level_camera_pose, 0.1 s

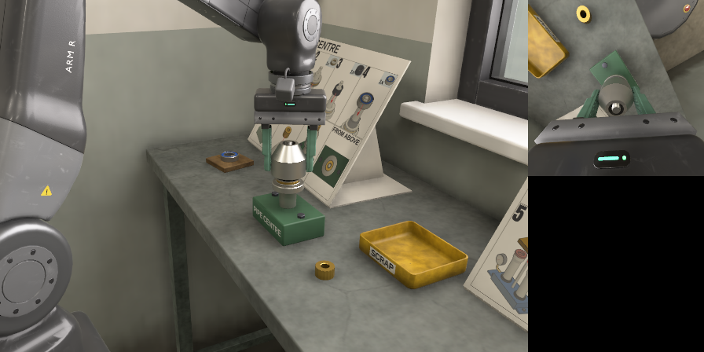R 41 306 775, 0 100 0, -100 0 5, 58. Base. Camera 425, 0 39 92, 100 0 0
R510577444500600500400500505058 B500500500

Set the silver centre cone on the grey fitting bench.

R510573444500600500400500505047
